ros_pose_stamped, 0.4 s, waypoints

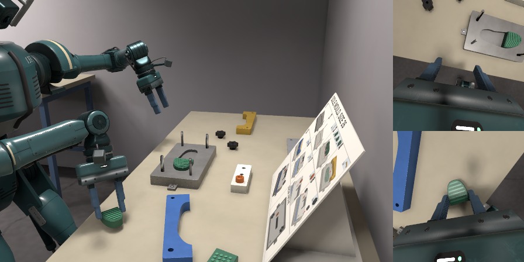R 497 -133 35, 27 -22 -94, -62 -78 0, 46. L 400 351 154, 37 5 -93, 12 -99 0, 76. Base. Camera 957 -749 484, -34 88 -33, 93 36 -2
right_pose: {position: {x: 0.4966, y: -0.1333, z: 0.0348}, orientation: {x: 0.929, y: -0.325, z: 0.166, w: 0.058}}
right_gripper: {position: 0.0463}
left_pose: {position: {x: 0.3995, y: 0.3509, z: 0.1536}, orientation: {x: -0.980, y: -0.059, z: -0.191, w: 0.013}}
left_gripper: {position: 0.0758}
base: {forward: 0.0000, left: 0.0000, turn_left: 0.000}

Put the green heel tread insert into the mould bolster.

right_pose: {position: {x: 0.4571, y: -0.1881, z: 0.1168}, orientation: {x: 0.978, y: -0.106, z: 0.177, w: 0.016}}
right_gripper: {position: 0.0368}
left_pose: {position: {x: 0.3993, y: 0.3510, z: 0.1538}, orientation: {x: -0.980, y: -0.059, z: -0.191, w: 0.012}}
